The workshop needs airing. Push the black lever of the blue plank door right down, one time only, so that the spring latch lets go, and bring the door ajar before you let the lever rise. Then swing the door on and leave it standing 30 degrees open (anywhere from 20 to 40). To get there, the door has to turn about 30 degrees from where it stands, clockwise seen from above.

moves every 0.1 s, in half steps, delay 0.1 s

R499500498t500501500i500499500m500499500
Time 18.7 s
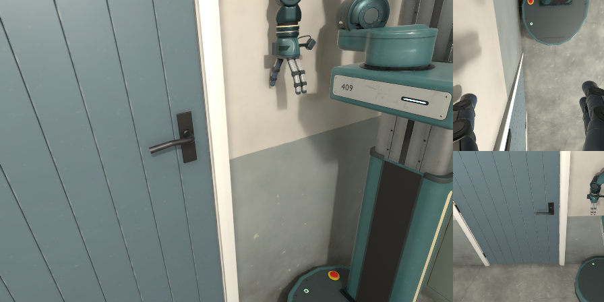C525 R536538445500600500546500411106t500437622i510562623m490562623e574439446

R489504488504500503500t500509500i500491500m500491500
R470510473511500508500t500512500i500488500m500488500
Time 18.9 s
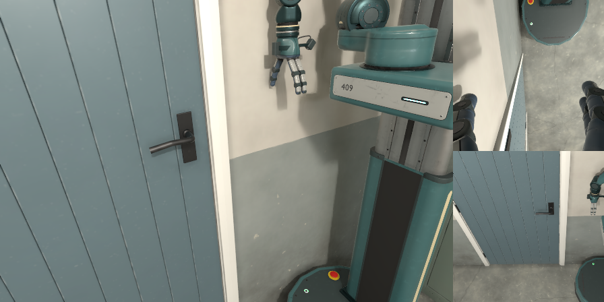C525 R535539445499600501545501411106t500439623i510560624m490560624e573439445

R454516459519498510500t500511500i500489500m500489500
R440522446525498514500t500509499i500490499m500490499e438510463
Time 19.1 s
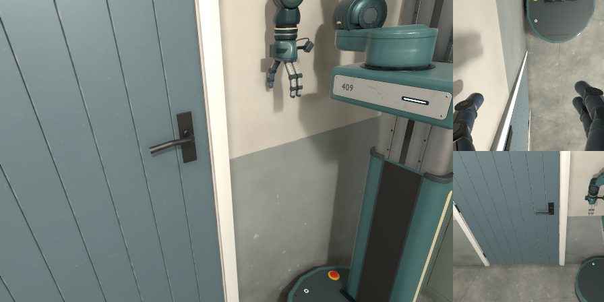C525 R531540441495600508546509412089t500447623i510551624m490551624e568439443

R435524441530498518500t500507499i500490499m500490499e433516449
R441522443529498521500t500506500i500489500m500489500e437526436
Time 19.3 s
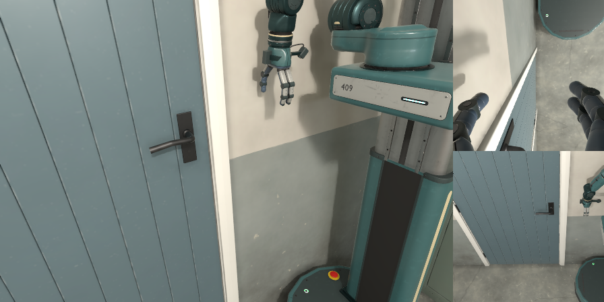C525 R523543435489598519546522414079t500452622i510546623m490546623e560441437

R443520446528498519500t500506500i500488500m500488500
R450518452528498519500t500507500i500488500m500488500
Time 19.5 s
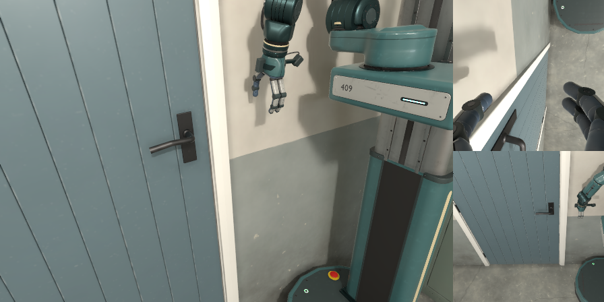C525 R517545429482594529545534418070t500455622i510540623m490540623e554444429

R452518455529498521500t500507500i500488500m500488500
R453518457529498521500t500508500i500495500m500495500
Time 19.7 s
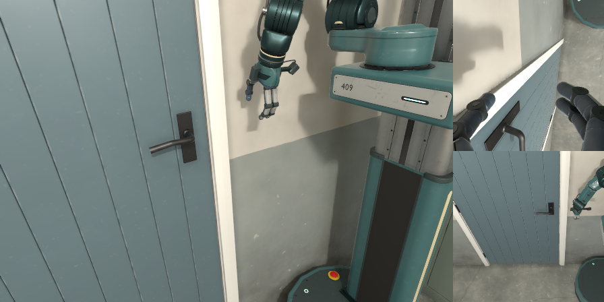C525 R511547424475589539543546422059t500459622i510533623m490533623e548448421

R456516460529498521500t500508500i500495500m500495500
R459516460528496519500t500508500i500496500m500496500
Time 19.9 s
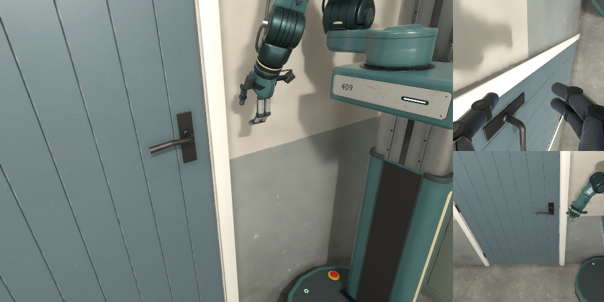C525 R506549420468581549539558429052t500463622i510530623m490530623e544453413

R461516464528496519500
R462516466528498519500t500508499i500492499m500492499
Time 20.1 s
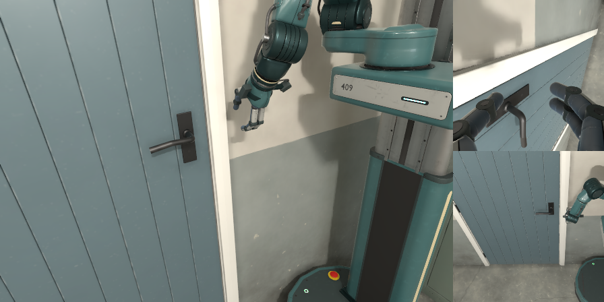C525 R501551416462573557536568436045t500468622i510528623m490528623e540459405

R462516466528498519500t500504500i500499500m500499500
R462516466528496519500t500508499i500494499m500494499
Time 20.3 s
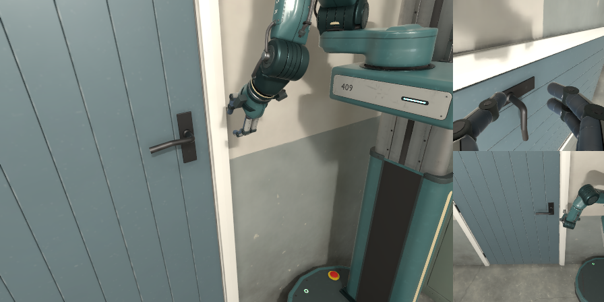C525 R497552412457564564531577444038t500471622i510524623m490524623e537465397

R462516466528496519500t500501500i500503500m500503500
R462516466530498518500
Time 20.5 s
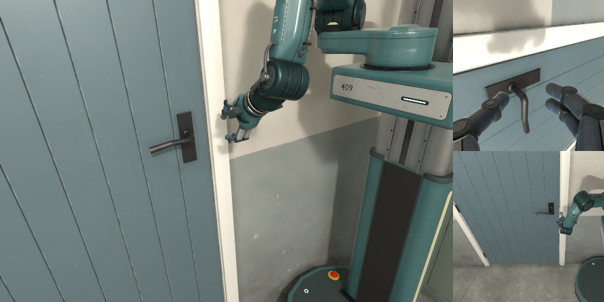C525 R492554408452553570526584453034t500474622i510523623m490523623e534472390

R462516466530498518500
R462516466527496517500
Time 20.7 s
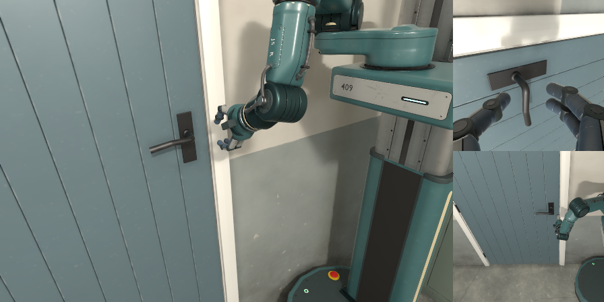C525 R488556405449542575520591464038t500473622i510526623m490526623e531480384

R469514471522496516500
R475512477518496513500
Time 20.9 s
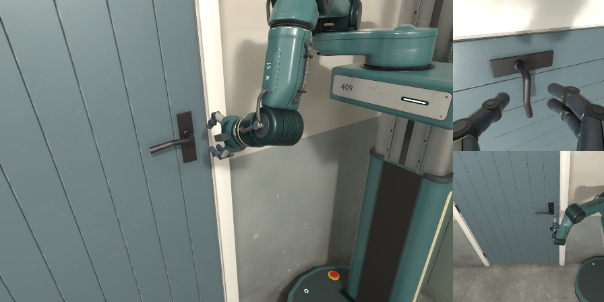C525 R484557401446532578515595472039t500473622i510527623m490527623e529488379

R485506488511498508500
R494502497
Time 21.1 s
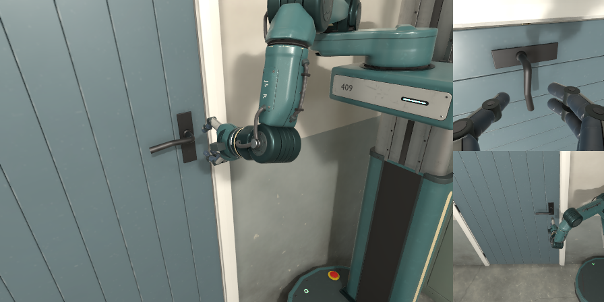C525 R482558399444526579512596477039t500473622i510527623m490527623e527492377

hold
hold
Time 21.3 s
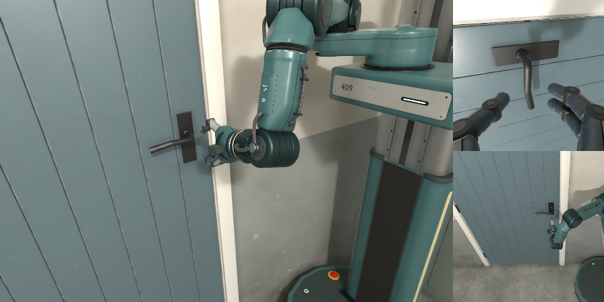C525 R481558399444526579512597477040t500473622i510527623m490527623e527492377

hold
hold
R502498504
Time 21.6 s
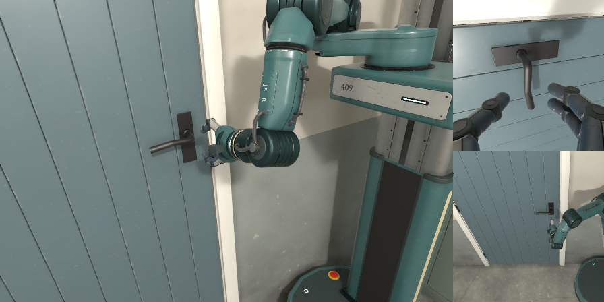C525 R481558399444526579512597477040t500473622i510527623m490527623e527492377

hold
hold
R500500504501500502500
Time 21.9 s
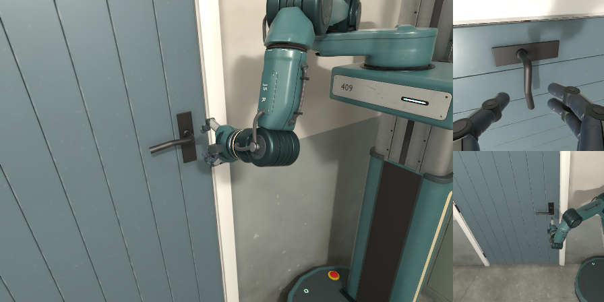C525 R481558399444526579512596477040t500473622i510527623m490527623e527492377

R488506515502496504500
R472510528503490505500
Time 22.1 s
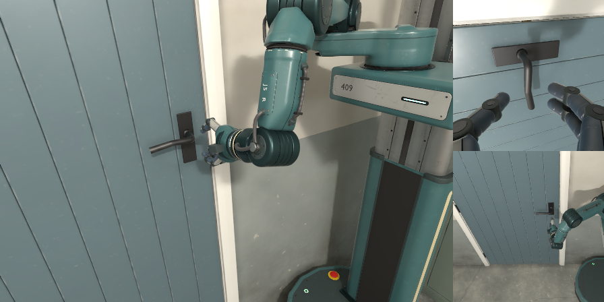C525 R481558400443525579512597478040t500473622i510527623m490527623e527493378

R453516540505486506500
R437520544506484508500t500504500i500496500m500496500
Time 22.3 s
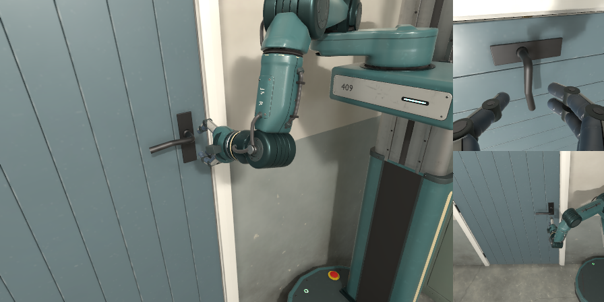C525 R477559403440523576511597480040t500473622i510527623m490527623e524495381

R428518544506484508500t500511500i500489500m500489500
R427516542505484506500t500511500i500489500m500489500
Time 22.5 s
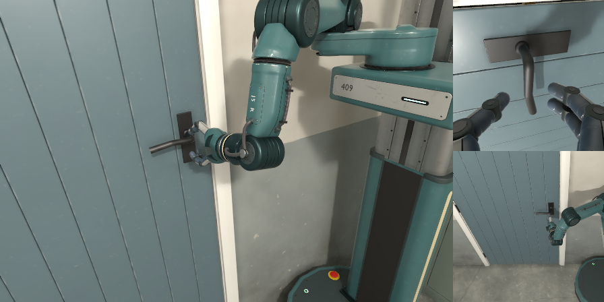C525 R469562408435519574509598483037t500474622i510525623m490525623e520499385

R435512536505486504500t500511500i500489500m500489500e476534544
R446510530505488504500t500503499i500498499m500498499
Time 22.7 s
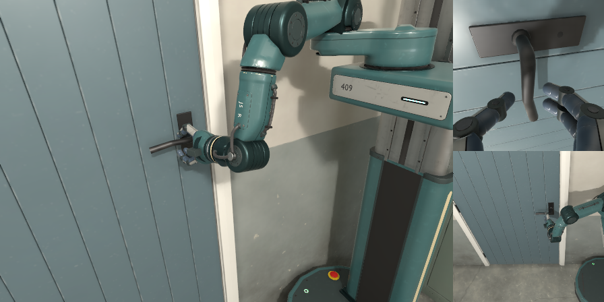C525 R461563412431516571508599485022t500482622i510518623m490518623e517503390

R459510526t500513495i500490497m500490497
R470514520501496502500t500501500i500498500m500498500
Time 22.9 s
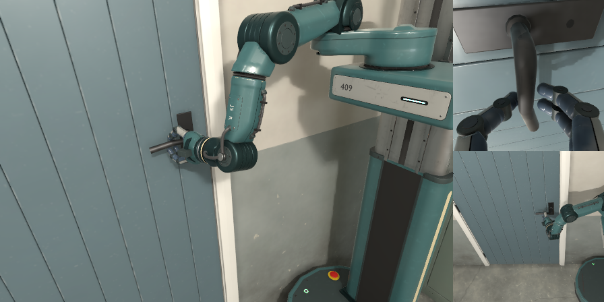C525 R455565415428514568507599487016t500485622i510515622m490515622e515505393

R481518512502496499500t500511496i500492498m500492498
R491522509503498496500t500497503i500501502m500501502
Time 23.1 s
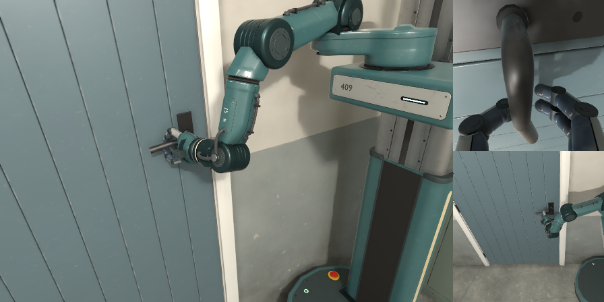C525 R452566417428513568507599488007t500490620i510512622m490512622e514508395

R498524505503500494500t500504499i500497499m500497499
R505526504505500488500t500512494i500489496m500489496
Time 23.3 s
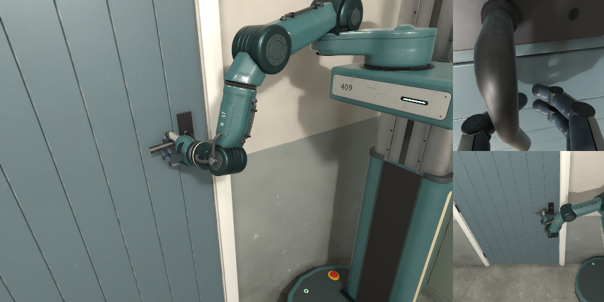C525 R451569418428514568508599489005t500491620i510510622m490510622e513510395

R512528505509498479500t500497502i500501501m500501501
R517530507513500473500t500493503
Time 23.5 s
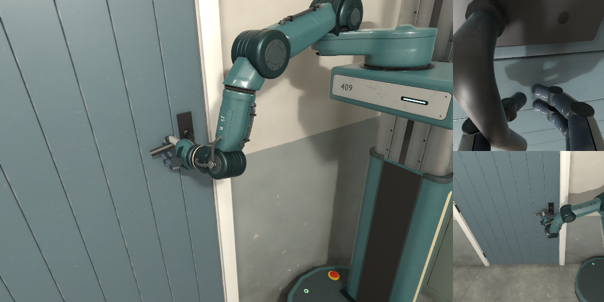C525 R452572418428516568514599492000t500496618i510506620m490506620e513511395

R521528509516500469500t500489505
R523526513516500469500t500493502
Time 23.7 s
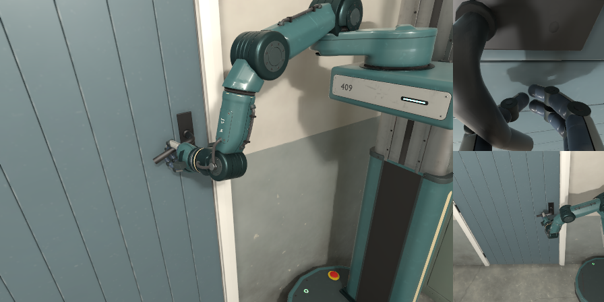C525 R453575419430520569525597497007t500488622i510509622m490509622e512511394

R523522513515500472500t500497501
R523516513512500476500
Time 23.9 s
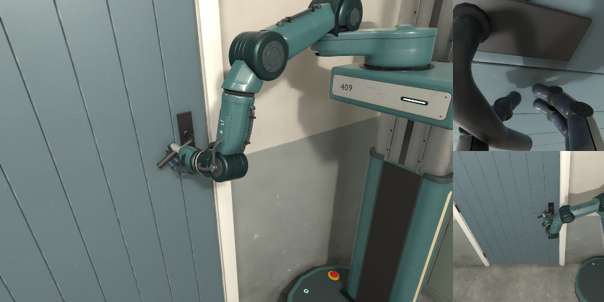C525 R455578420433524570536593502013t500483623i510511623m490511623e512511393

R519512510510500481500t500502500
R516508510507500487500t500504500
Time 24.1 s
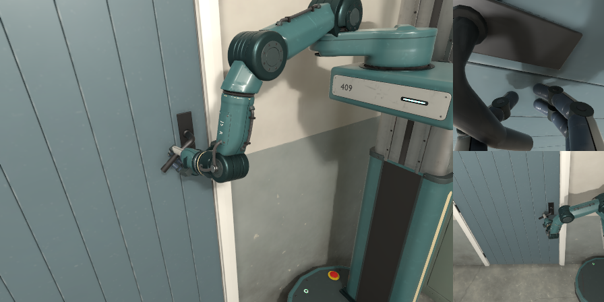C525 R457579421435527571544590506015t500482623i510511623m490511623e511510393

R512506510503500494500t500505500
Rt500506499
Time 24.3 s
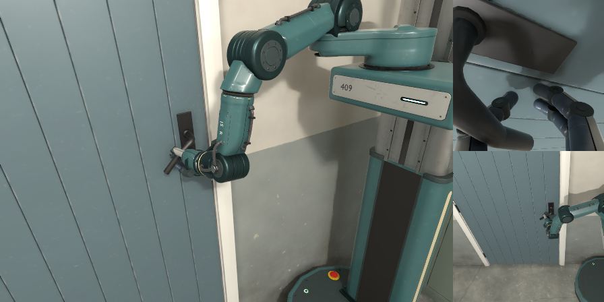C525 R458580421436528572548587508015t500481624i510511623m490511623e511510392

R508502507t500508499
Rt500509498
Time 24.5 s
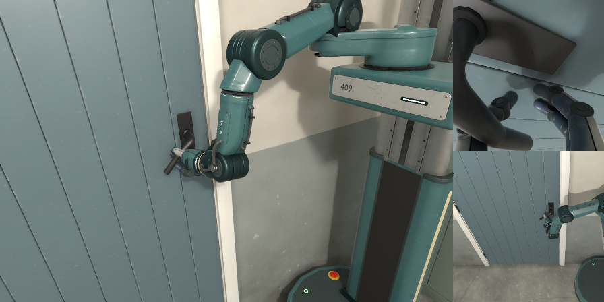C525 R458580421437528572549587508015t500482624i510511623m490511623e511510392

R507504505t500509498
R511504499501500502500t500508498
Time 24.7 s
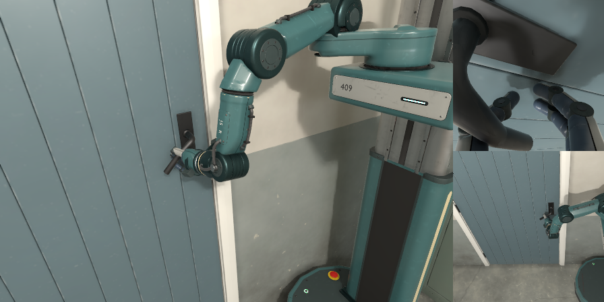C525 R458580421437529572549587508013t500484623i510511623m490511623e511510392

R515504490501502502500t500508498
R521504475499504503500t500508498
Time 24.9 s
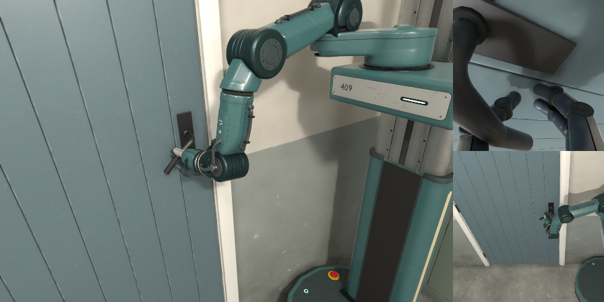C525 R458580420437529573549587508012t500485623i510511623m490511623e511510391

R526504459498504505500t500508498
R530504446497502506500t500508498
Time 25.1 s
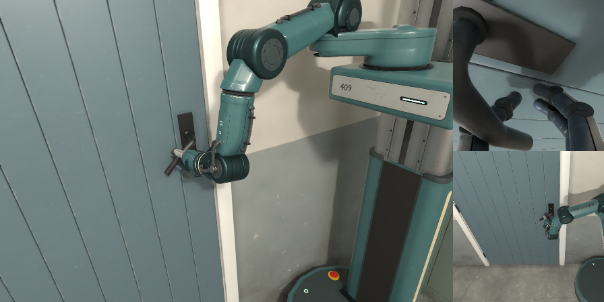C525 R460580417439529574549587506011t500486622i510511623m490511623e512510387

R530502437494502510500
R522498434488502520500e527514461
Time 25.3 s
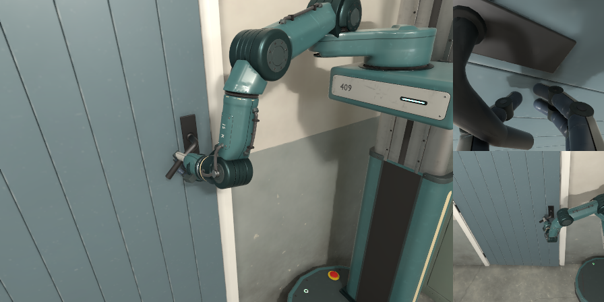C525 R462580410439530574547588503010t500487622i510511623m490511623e514510382

R513492434483502527500t500507499e525516466
R506486438478502527500e522504473
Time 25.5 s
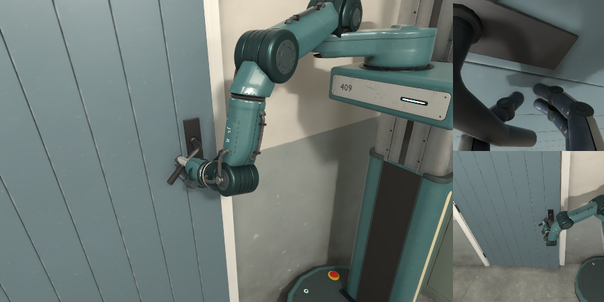C525 R463580403438529573541591498007t500490621i510511623m490511623e517511379

R499480442475504526500
R496478445474504525500t500502500
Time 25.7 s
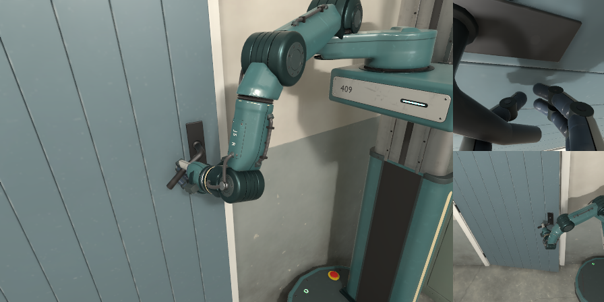C525 R463577396436530571532594489005t500492621i510511623m490511623e518510376

R494476449472504524500t500501500
R496470450472504524500t500499500
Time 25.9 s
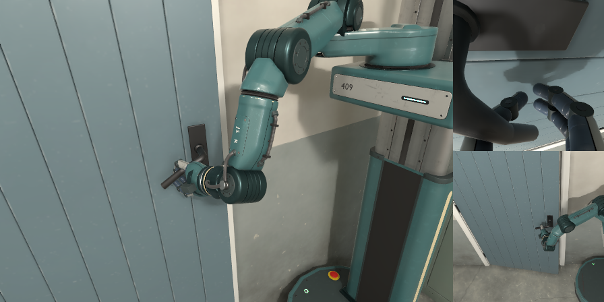C525 R463575390435531569523595479005t500492622i510511623m490511623e520508374

R502464447473504521500t500498500
R508464442473504514500t500497500
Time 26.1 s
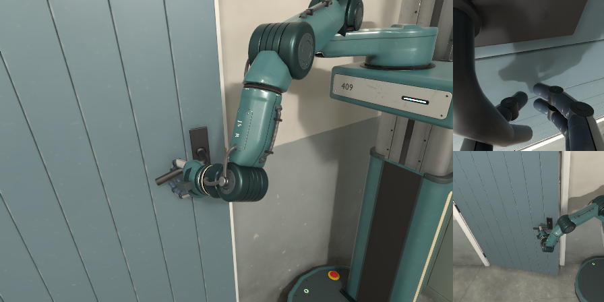C525 R462572385433533567515594469005t500491622i510511623m490511623e521505373

R514470436474504507500
R517480433474506502500t500498500
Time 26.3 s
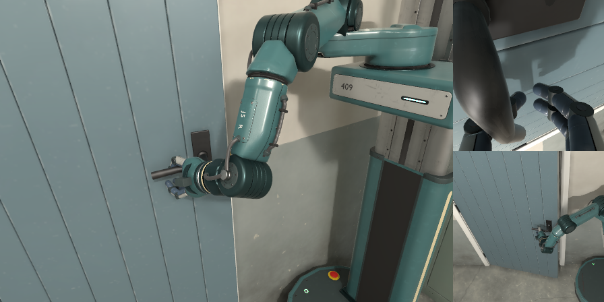C525 R463568378433537565511591459007t500490622i510511623m490511623e523502370

R517490433473506500500
R513496430473506500500e512498476
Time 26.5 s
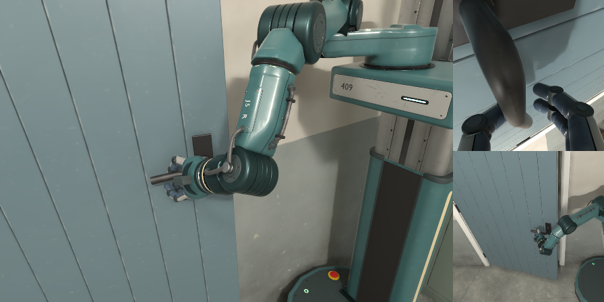C525 R465567370434543562509586450010t500487622i510511623m490511623e524500367

R511500431473506500500e510506477
R508502433473504500500
